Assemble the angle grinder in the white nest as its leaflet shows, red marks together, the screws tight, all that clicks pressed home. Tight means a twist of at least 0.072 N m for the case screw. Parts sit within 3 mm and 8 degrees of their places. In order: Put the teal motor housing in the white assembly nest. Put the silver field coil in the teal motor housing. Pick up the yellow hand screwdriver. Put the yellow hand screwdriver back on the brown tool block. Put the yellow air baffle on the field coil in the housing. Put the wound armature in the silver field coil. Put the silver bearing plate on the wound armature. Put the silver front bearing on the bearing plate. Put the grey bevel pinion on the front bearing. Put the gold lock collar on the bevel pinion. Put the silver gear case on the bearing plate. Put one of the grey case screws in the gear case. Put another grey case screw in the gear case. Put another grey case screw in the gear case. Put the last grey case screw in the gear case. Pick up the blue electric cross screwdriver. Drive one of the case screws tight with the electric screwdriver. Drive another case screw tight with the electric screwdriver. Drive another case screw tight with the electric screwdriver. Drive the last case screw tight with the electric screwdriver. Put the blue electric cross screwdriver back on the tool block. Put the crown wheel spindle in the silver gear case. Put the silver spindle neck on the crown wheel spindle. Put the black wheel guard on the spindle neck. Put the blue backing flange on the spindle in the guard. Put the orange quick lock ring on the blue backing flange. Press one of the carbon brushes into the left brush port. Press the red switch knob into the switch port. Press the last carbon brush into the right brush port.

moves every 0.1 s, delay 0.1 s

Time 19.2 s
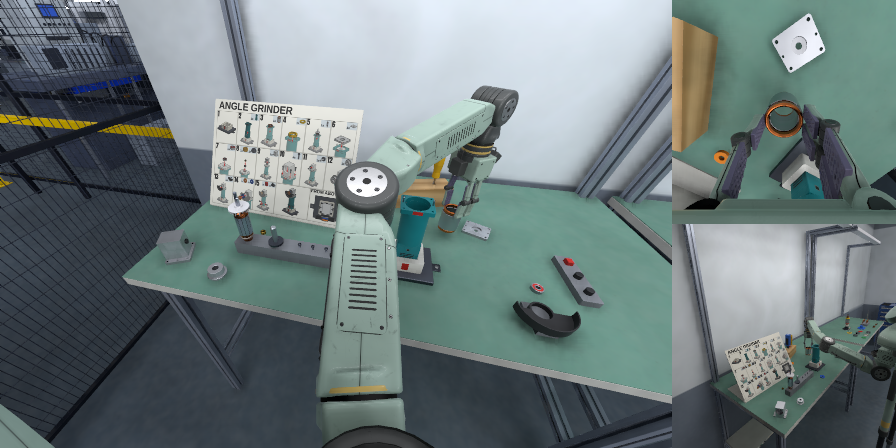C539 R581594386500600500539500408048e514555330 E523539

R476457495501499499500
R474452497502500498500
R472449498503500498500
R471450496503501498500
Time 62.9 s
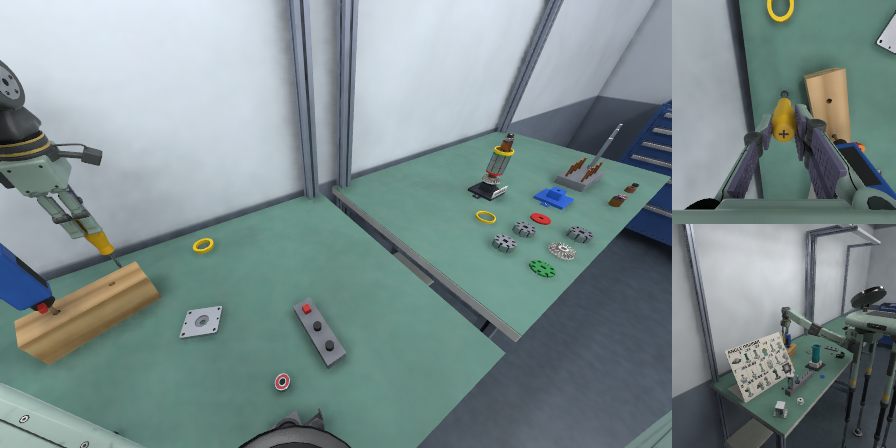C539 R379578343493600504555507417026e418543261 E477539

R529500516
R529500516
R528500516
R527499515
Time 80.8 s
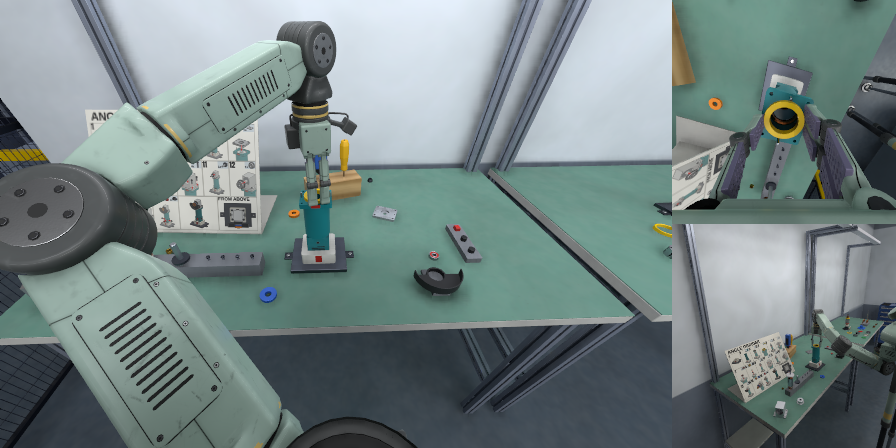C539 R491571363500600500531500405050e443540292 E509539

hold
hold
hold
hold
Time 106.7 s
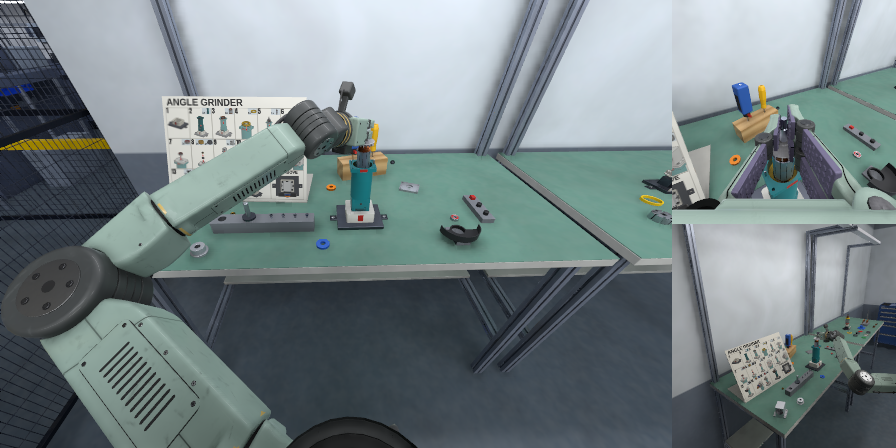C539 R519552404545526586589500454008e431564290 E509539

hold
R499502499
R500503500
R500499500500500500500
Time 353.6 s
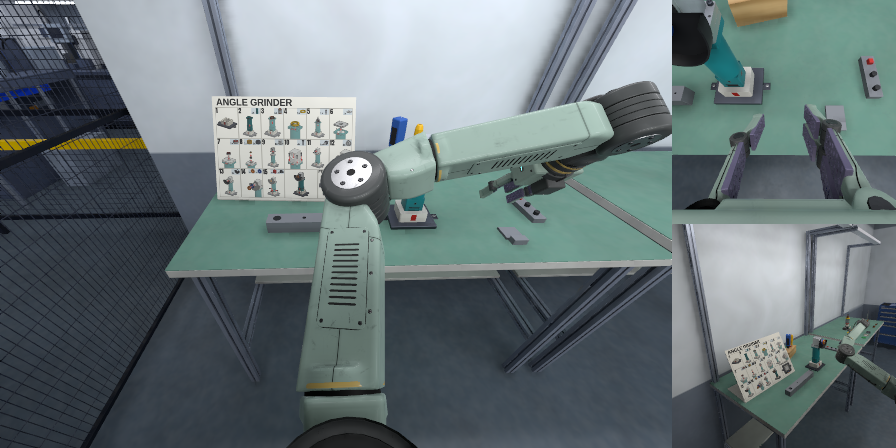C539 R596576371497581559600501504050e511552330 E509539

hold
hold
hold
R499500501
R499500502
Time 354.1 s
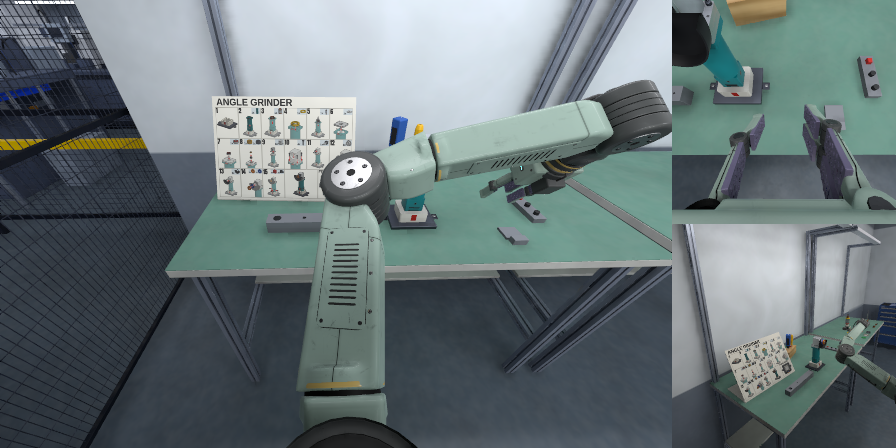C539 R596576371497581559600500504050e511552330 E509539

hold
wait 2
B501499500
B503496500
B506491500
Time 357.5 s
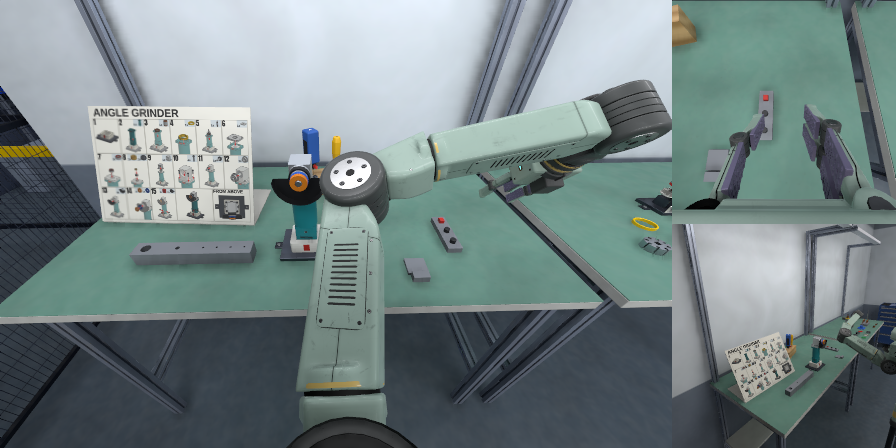C539 R595576371497581558600500504050e511552330 E509539

R483539507476502500500e487516506
R482542506472501499500e488510503
R483538504470500498500e494511503
R484536504469499498500e502514504
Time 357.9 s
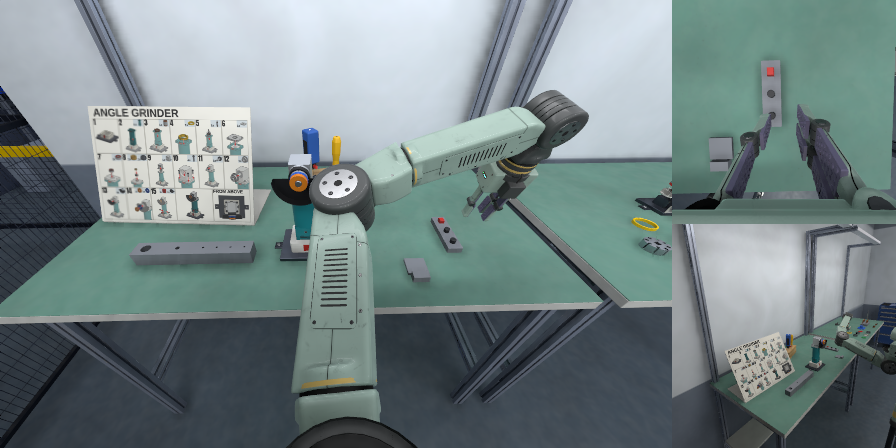C539 R588593374500597525600500502033e506558332 E509539

R488530503470498500500e512511503
R490524501473498501500e519506501
R495512500485499500500e512502500
R498503501495500500500e504500500
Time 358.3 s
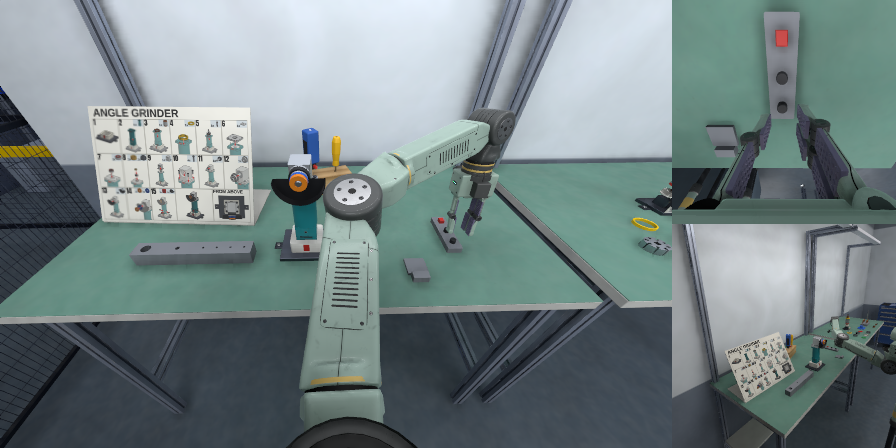C539 R583605375501599483600500504033e510563333 E509539

hold
hold
hold
hold
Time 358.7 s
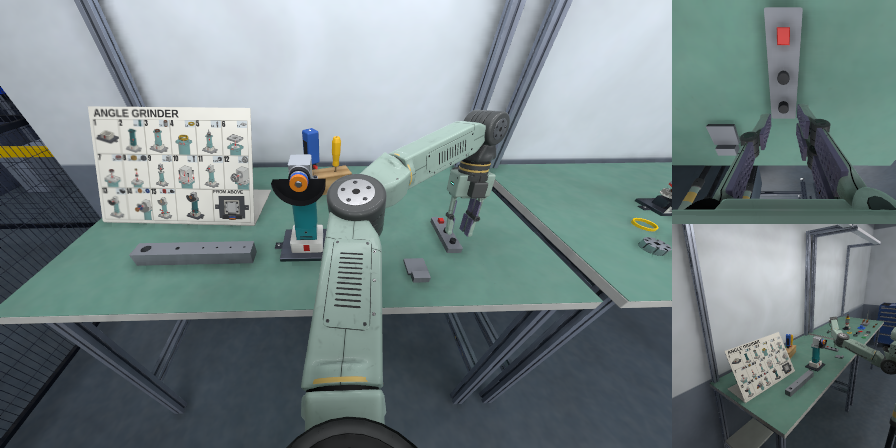C539 R583605375501598481600500504033e512563333 E509539

hold
R500499499
hold
R500500500
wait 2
R500509501
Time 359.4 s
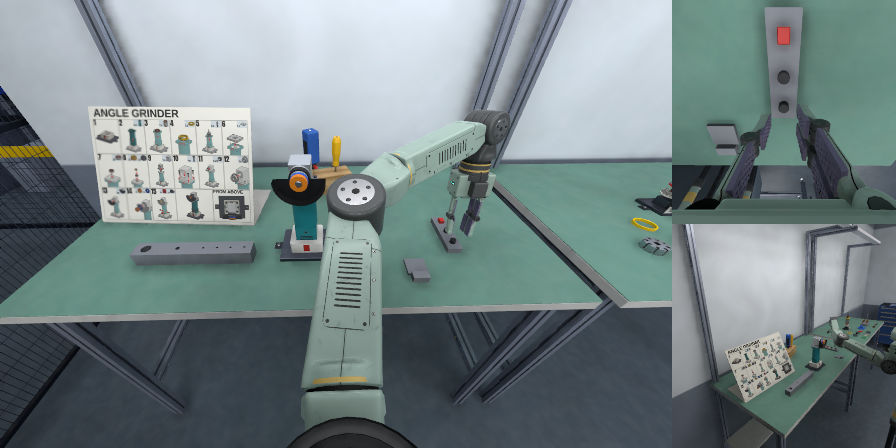C539 R583605375501598481600500504033e511563333 E509539

R500518501
R499520501
R499515501
R500508500
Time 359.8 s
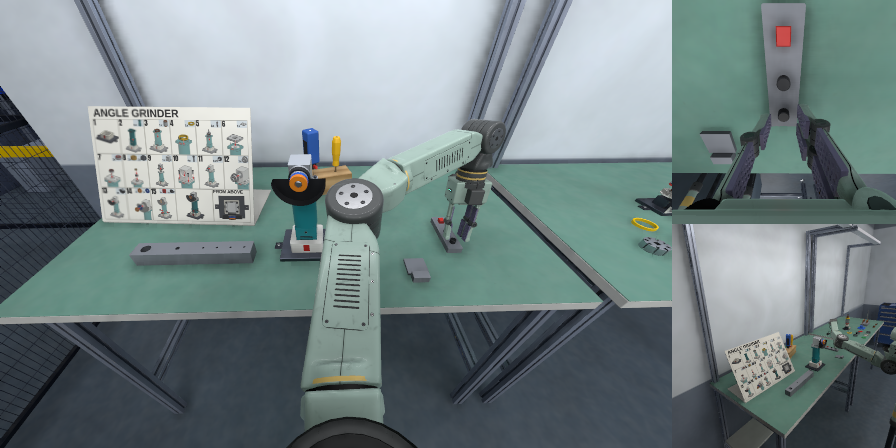C539 R583611375501598481600500504033e510565333 E509539

hold
R501500500
hold
R500500500501500500467
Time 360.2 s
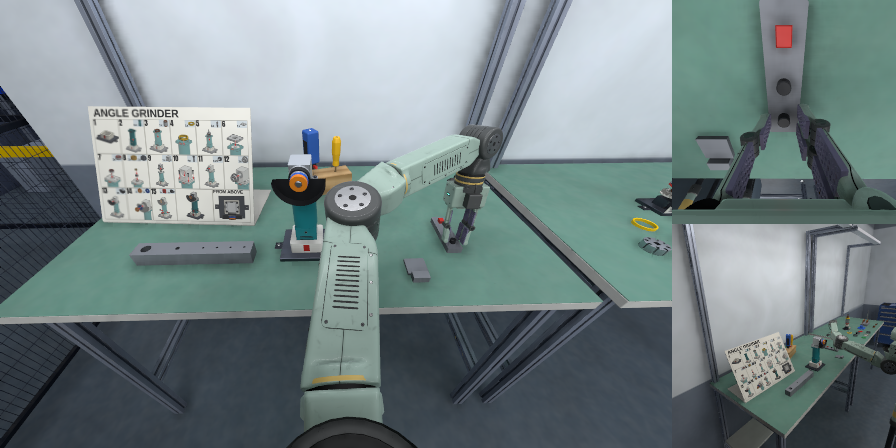C539 R583613375501598481600500504033e510567334 E509539

hold
hold
hold
hold
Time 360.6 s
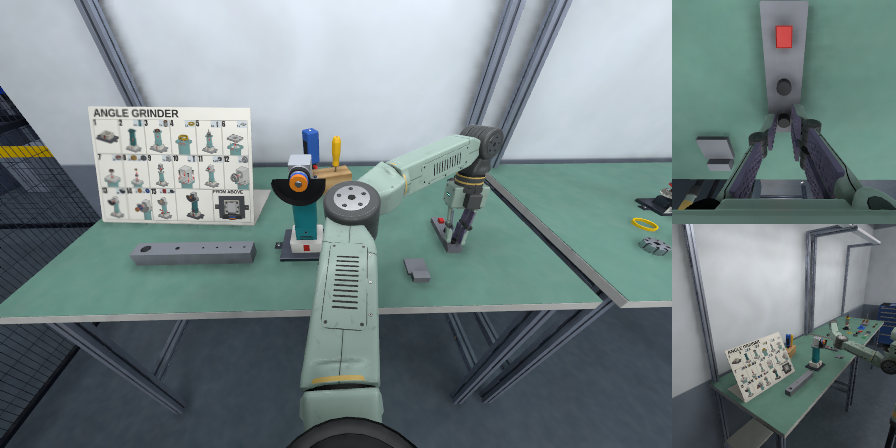C539 R583613375501598482600500504015e510566334 E509539

hold
hold
hold
R500498500
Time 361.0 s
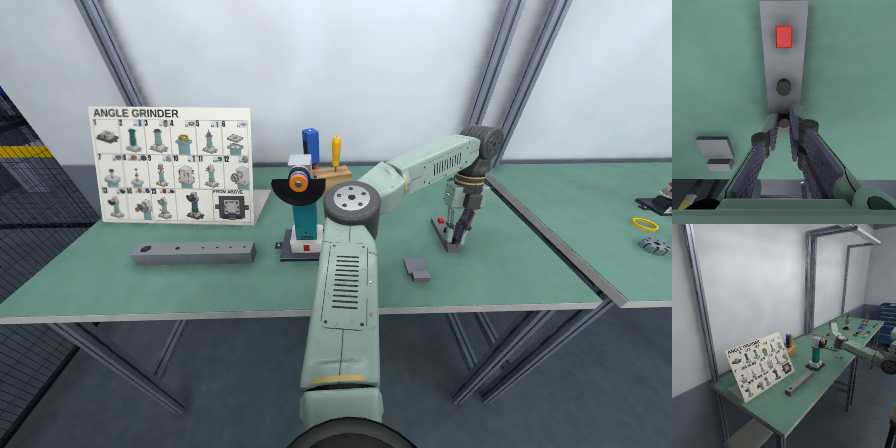C539 R583613375501598482600500504014e510566334 E509539

R500489500
R499479498
R493477492502503500500
R486480486503506501500
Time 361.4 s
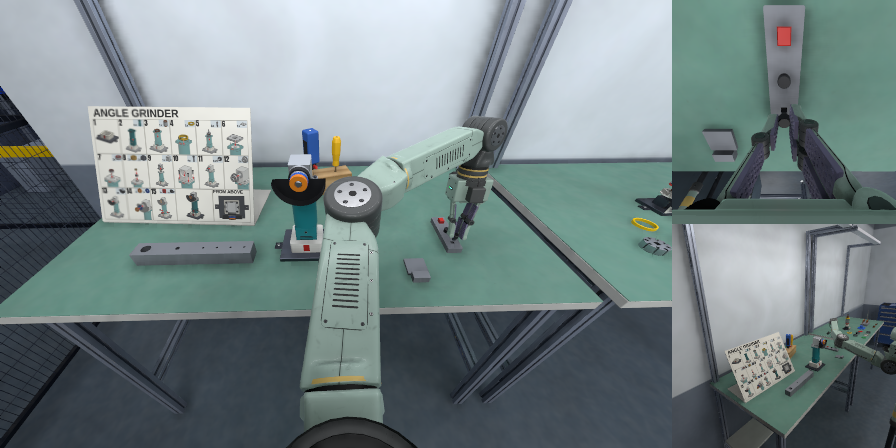C539 R582607374501598483600500504014e510564333 E509539

R478479481504509501500
R472476477505511501500
R466472473505514500500
R460469471505517499500
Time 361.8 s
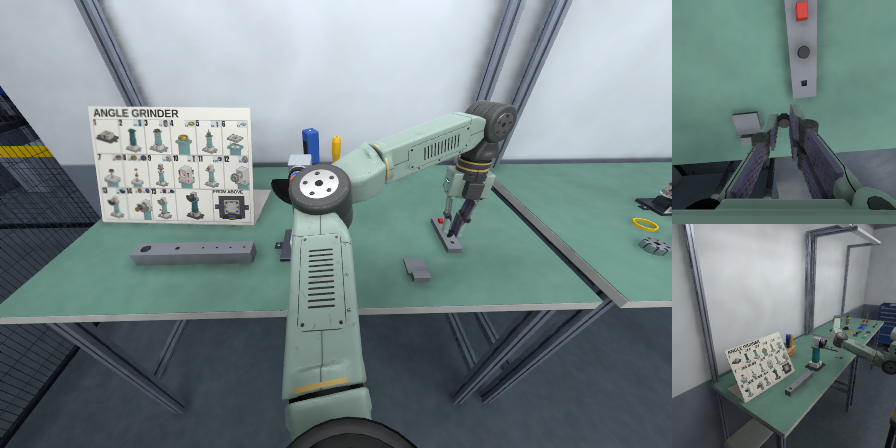C539 R572597365498600491599501489014e498558331 E509539

R455469472504519498500
R454470474504520498500
R452471476503520497500e449489475
R450471478503521495500e447491470
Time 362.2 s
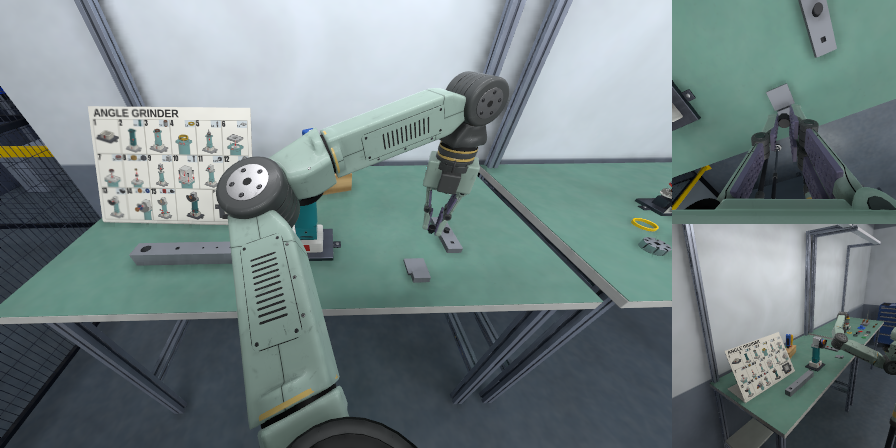C539 R553584353500600500592500461014e476552324 E509539

R448472480503522494500e447501470
R446475482503522493500e447502464
R444477486503522491500e446499455
R444479489503522490500e451506454
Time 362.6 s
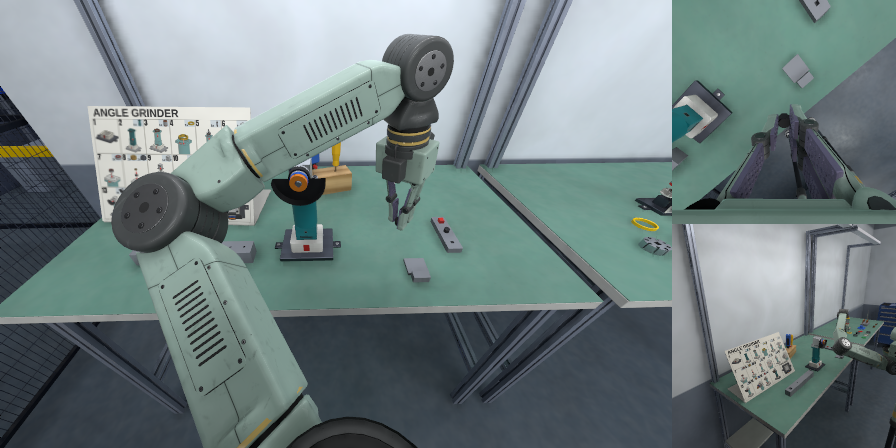C539 R531573344511599505575495434014e453550309 E509539

R443482491504522489500e455509451
R444485494504521488500e460511450
R444487497505520486500e466512451
R446491500505519486500e473513456
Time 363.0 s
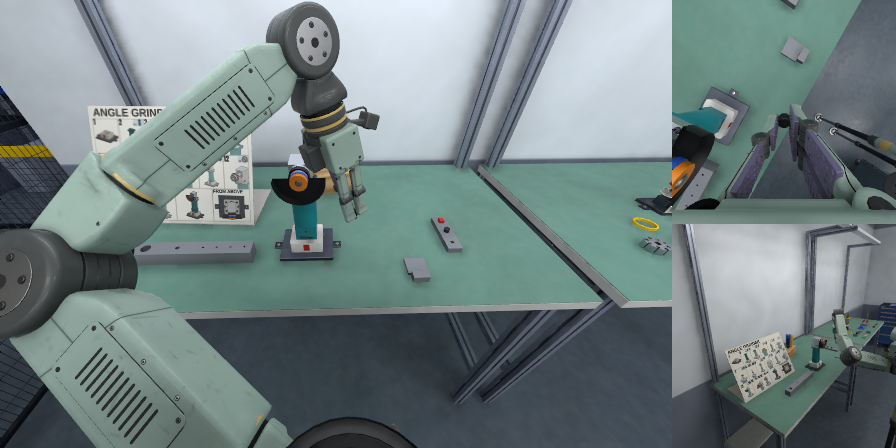C539 R506565340530595505549490413014e433553288 E509539

R447495504506518485500e479514462
R447498506507516484500e483518470
R446502509507515483500e486524478
R447506512508514482500e490523486
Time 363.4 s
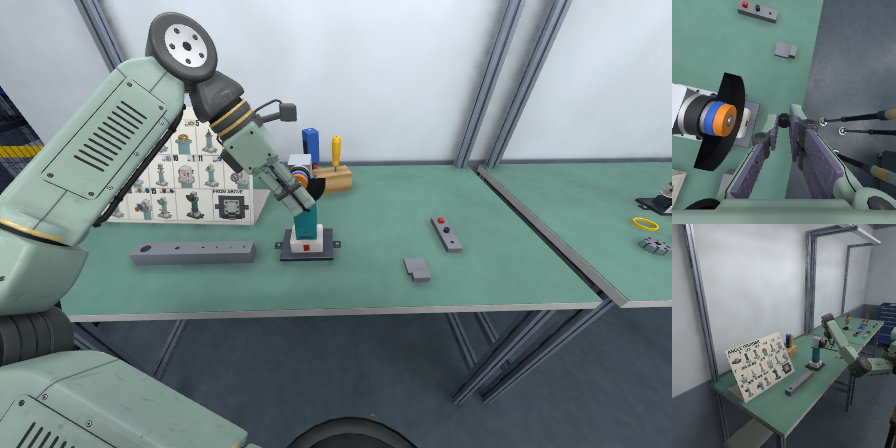C539 R483563342553585504523491403014e423560271 E509539

R447512516508513480500e493529496
R449517519508511479500e496528503
R451524523507508478500e500532511
R456529525506506478500e504534522
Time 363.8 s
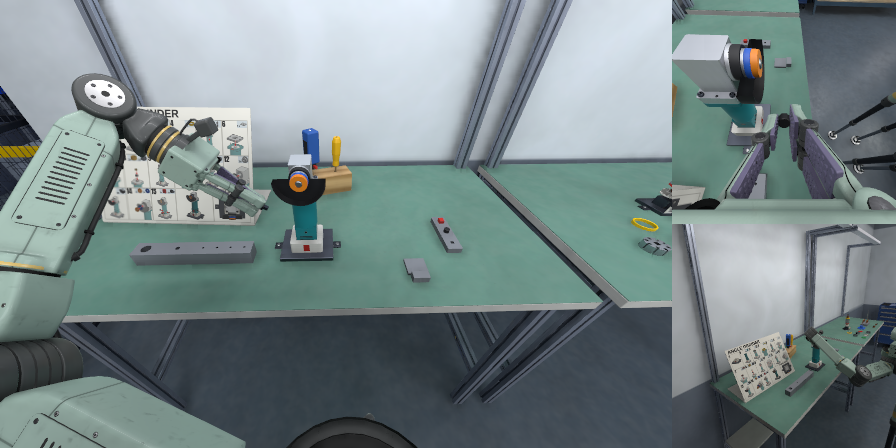C539 R460569348577564502503500400014e420572268 E509539

R463536529505504479500
R471541531503501480500
R485546531500499481500
R499545529499498484500
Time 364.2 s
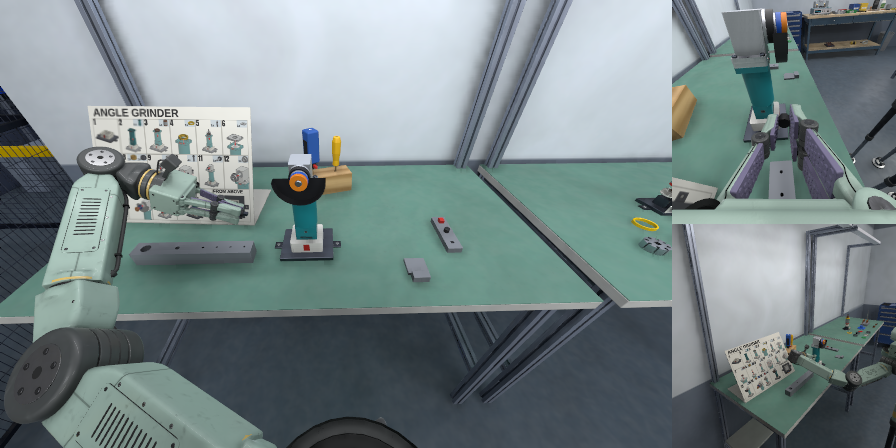C539 R444587362594533502501506400014e425591282 E509539

R514541525498498488500
R526533520497498492500
R537524514497498495500
R542516509498498497500
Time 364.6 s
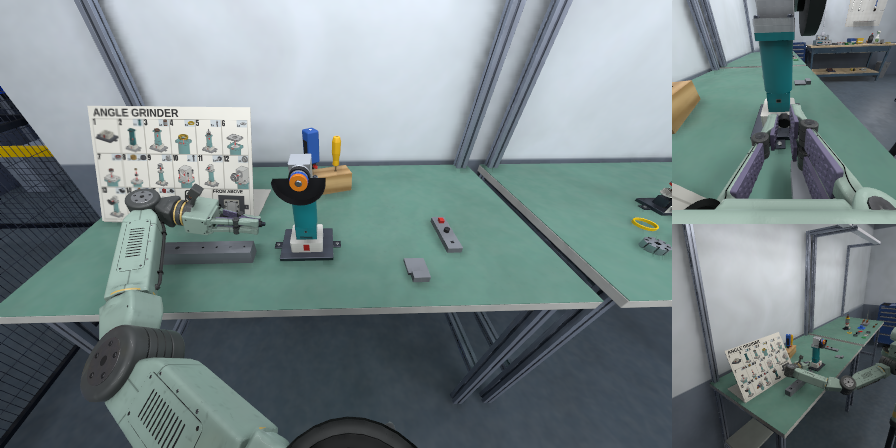C539 R451601370598520504503503400014e429601287 E509539

R538508505e500516491
R530502502
R517499500
R506500500499500500500
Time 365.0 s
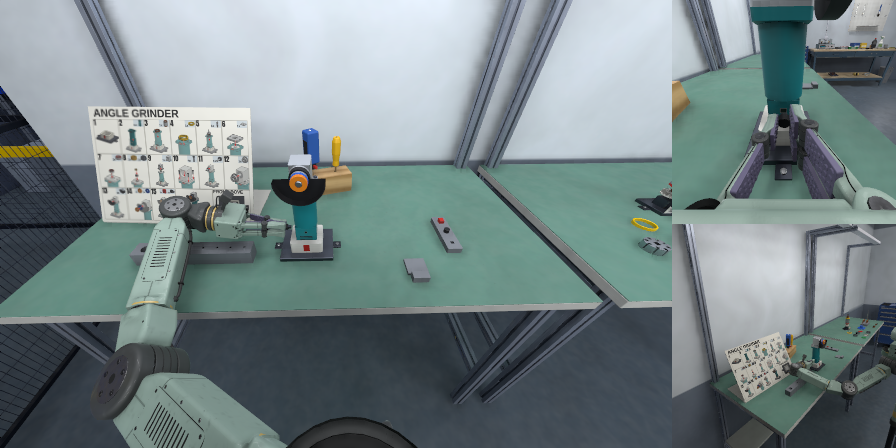C539 R466604372598518505505502400014e429609283 E509539

hold
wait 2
R500499501
R500498501499501500500
R500499501
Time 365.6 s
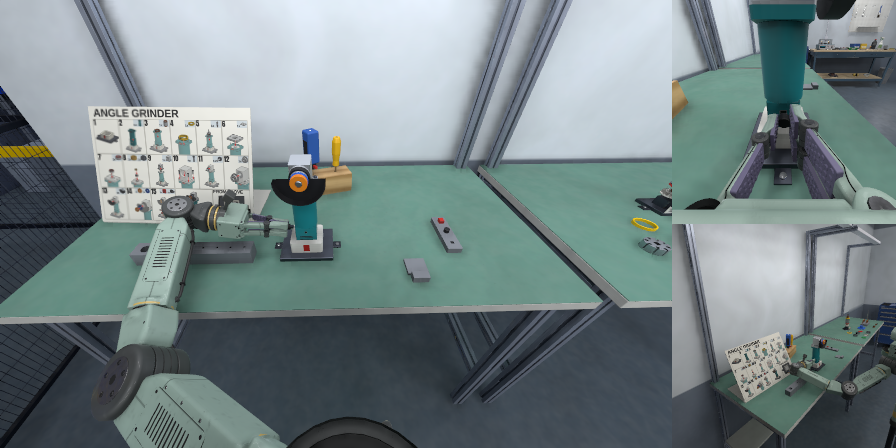C539 R466604372598518505505501400014e430609284 E509539

R500500501500500500500
R502500500
R505500499
R506500500
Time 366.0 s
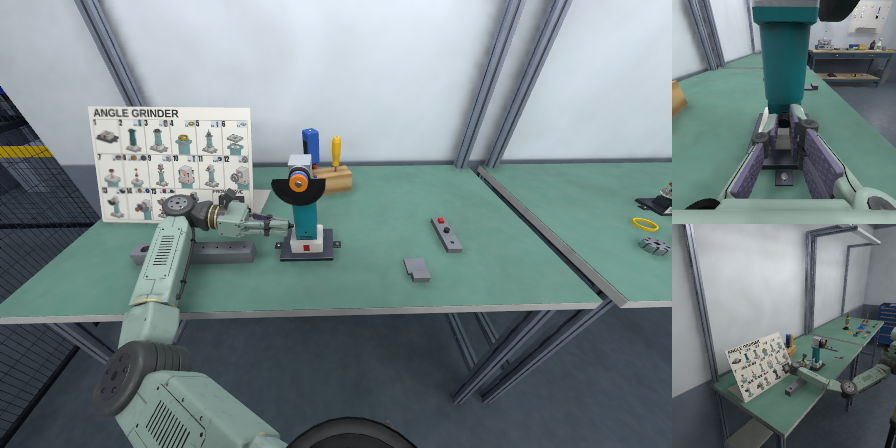C539 R467604373598518504504500400014e430609284 E509539

R506500500
R506500500
R508500500
R510500500
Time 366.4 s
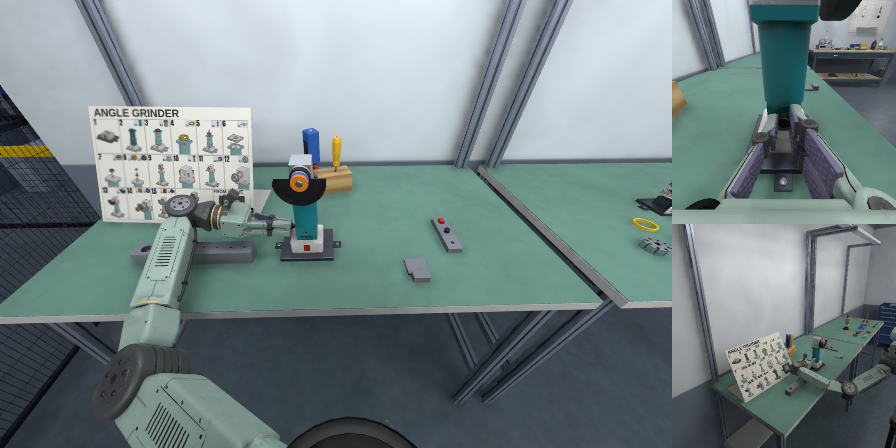C539 R468604373598518505505500400014e430610284 E509539

R512500500
R514500500
R501500500500500500500 B500500500
R500500500500501500500
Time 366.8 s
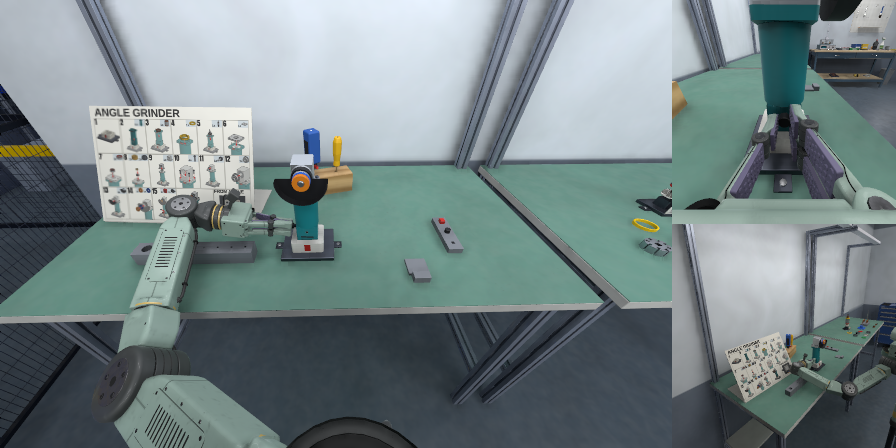C539 R469603373598518505505500400014e430610283 E509539

hold
hold
hold
R502500500
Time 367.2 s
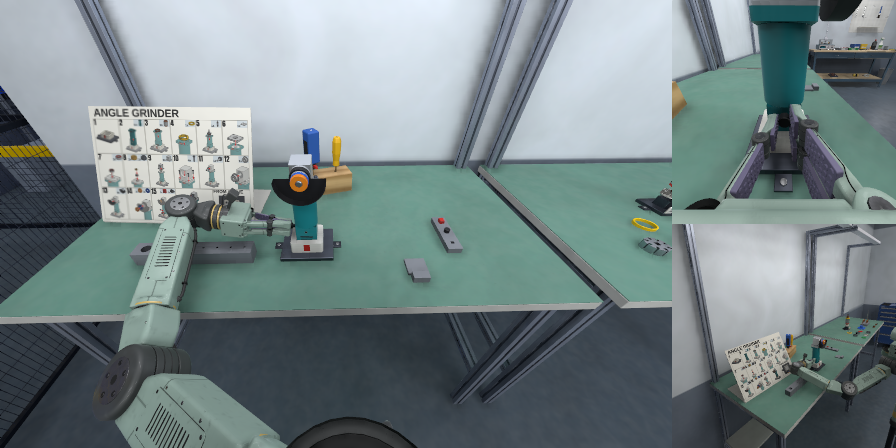C539 R468603373598518505505500400014e430610284 E509539

hold
R500500500
R495500500500501499500
R492500500
hold
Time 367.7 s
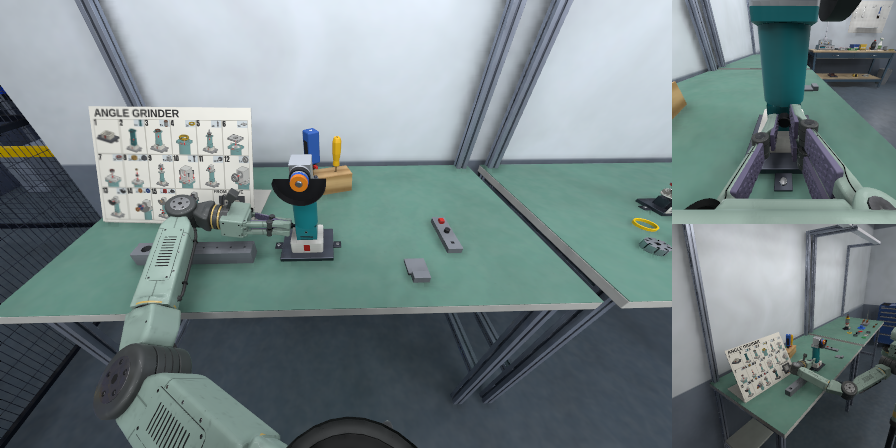C539 R467603373598517504504500400014e430609285 E509539

hold
hold
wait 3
R500501500
hold
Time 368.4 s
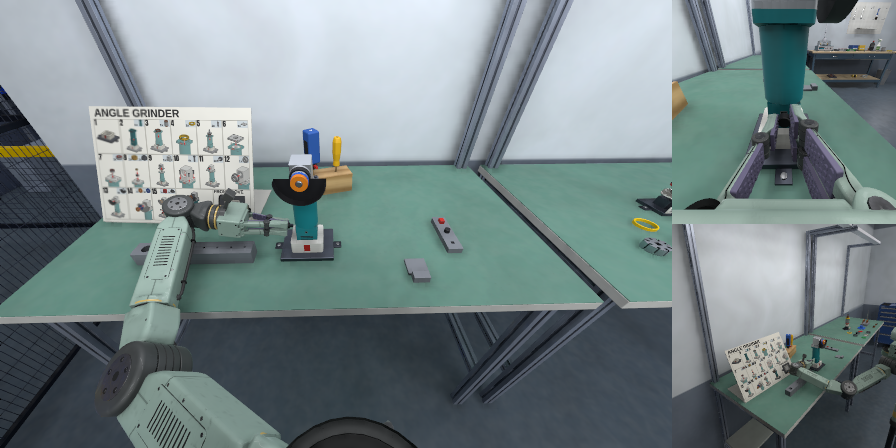C539 R466603373598517504504500400014e430609285 E509539

hold
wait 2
R500502500500499498500
R500503500500499497500
hold
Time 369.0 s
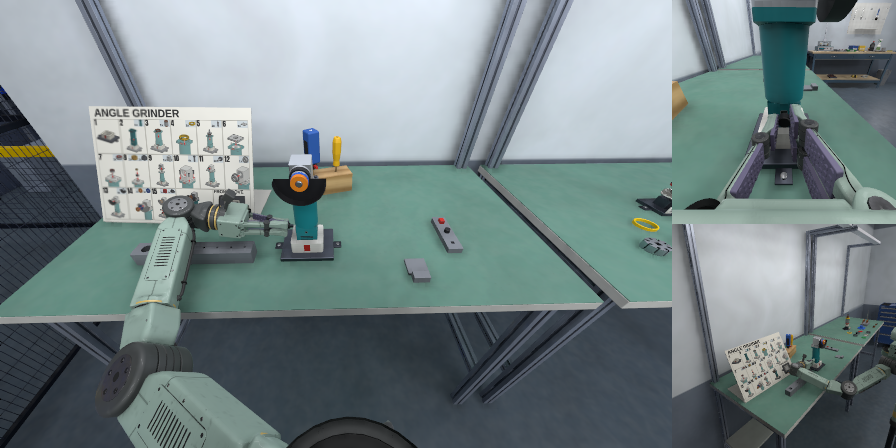C539 R466604373599516504504500400014e430610284 E509539

R501500500500500499500
R504500500
R505500500
R506500500
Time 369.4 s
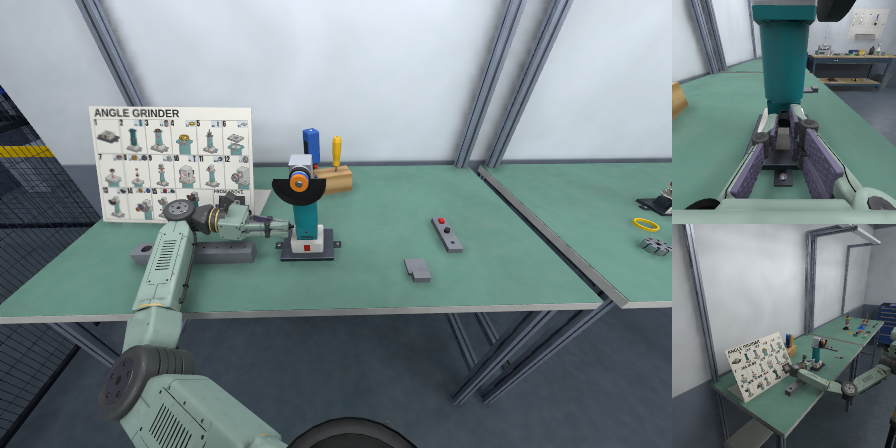C539 R467604373599514505505500400014e430611284 E509539

R506500500
R505500500
R504500500
R500500500
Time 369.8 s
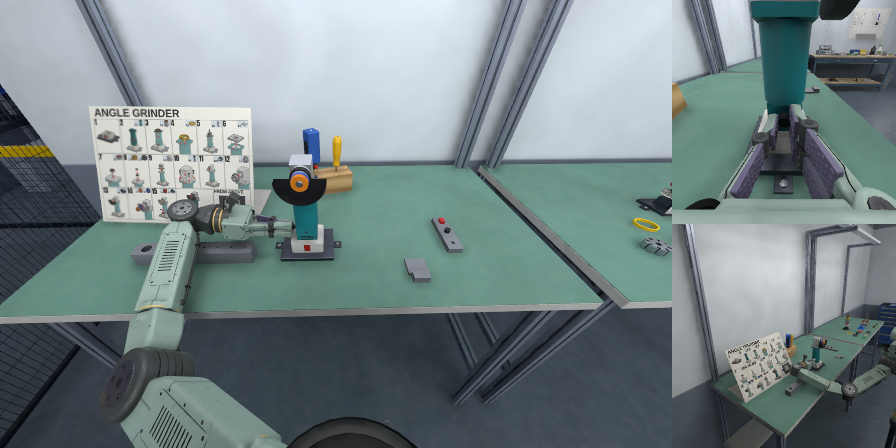C539 R469604373599514505505500400014e431612283 E509539

hold
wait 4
R501500500
R503500500
R506500500
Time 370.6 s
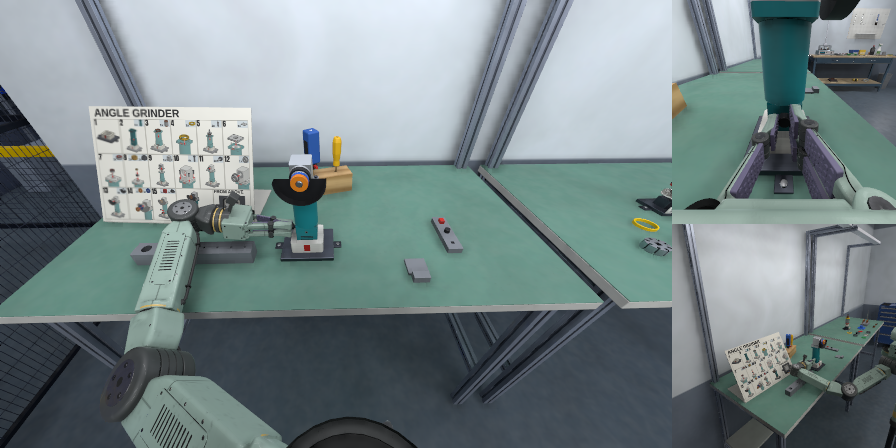C539 R469604373599514505505500400014e431612284 E509539

R508500500
R510500500
R512500500
R513500500
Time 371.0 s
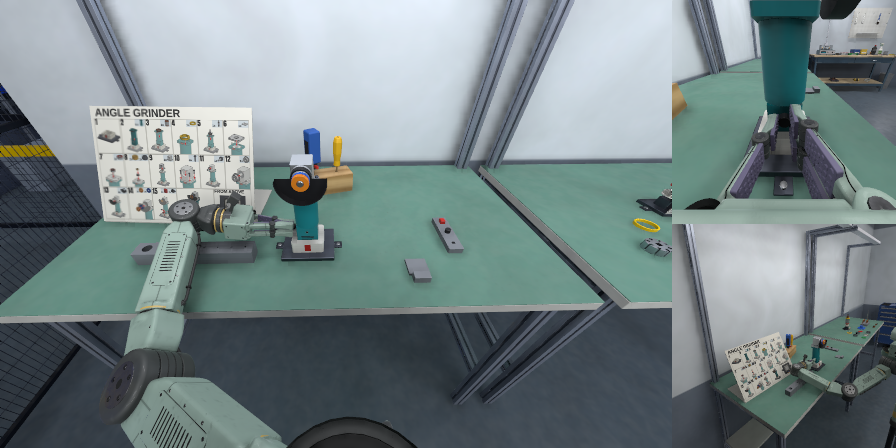C539 R470604373599514506506500400014e431613283 E509539

R514500500
R515500500
hold
hold
